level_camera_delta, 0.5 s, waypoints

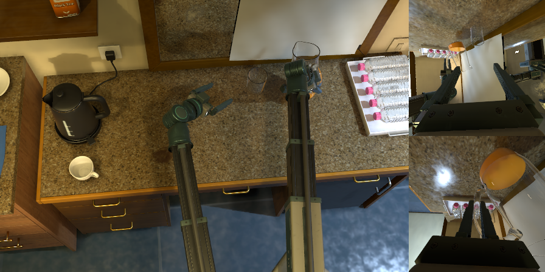R 461 1415 862, 53 82 22, -24 -10 97, 15. L 87 1331 783, 61 47 64, -73 0 69, 80. Camera 1586, 2 91 42, 100 -3 0

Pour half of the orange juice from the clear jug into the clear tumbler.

R478487476472482482486 L500500499500500500500
